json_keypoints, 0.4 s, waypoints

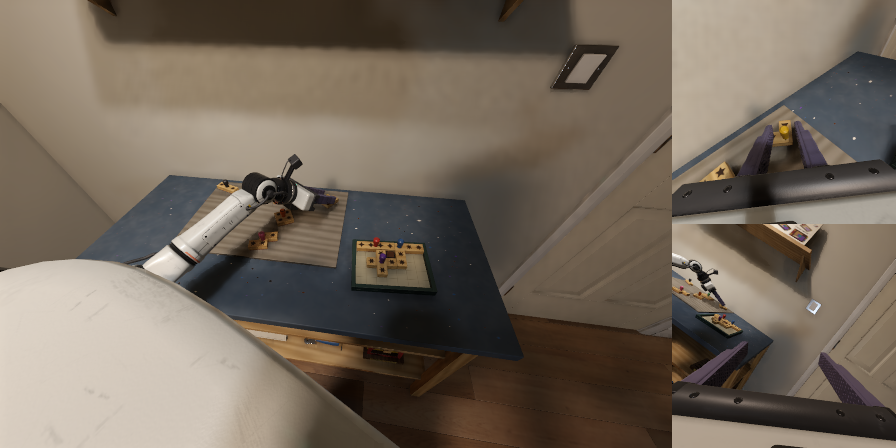R 314 -398 244, 81 58 -7, 56 -72 40, 128. L 619 389 50, 80 -14 -58, -18 -98 0, 38. Base. Head 33 46. Camera 138 44 526, 59 38 -71, 54 -84 0
{"right": {"points": [216.9, -468.0, 252.0, 272.7, -344.3, 213.7, 355.3, -451.5, 273.5]}, "left": {"points": [522.2, 406.1, 119.1, 613.5, 360.0, 49.9, 623.8, 417.6, 49.8]}, "base": [0.0, 0.0, 0.000], "head": [0.570, 0.795]}

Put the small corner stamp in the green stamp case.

{"right": {"points": [216.7, -467.8, 252.0, 272.7, -344.2, 213.7, 355.1, -451.6, 273.5]}, "left": {"points": [527.0, 405.0, 112.9, 621.9, 377.6, 43.9, 625.5, 397.8, 43.9]}}
